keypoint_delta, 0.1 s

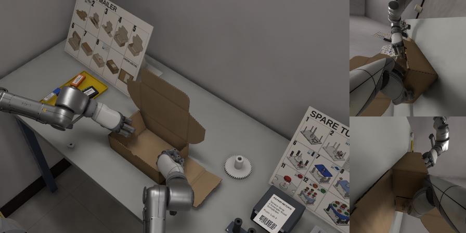R 11 1163 795, 45 51 73, -79 -15 60, 0, tips 17 41 133, 23 53 135, 6 55 135, -11 46 60. L -179 1152 914, 44 82 38, -79 15 59, 23, tips 15 -31 134, 26 -71 136, 7 -70 135, -11 -43 71. Base. Camera 1202, 0 76 65, 100 0 0

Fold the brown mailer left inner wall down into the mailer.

R498515498504488505503489505t504533485i497482492m499486491r500500500 L500503501503498500496500506t500499500i499504499m500501500r500500500 B500500500
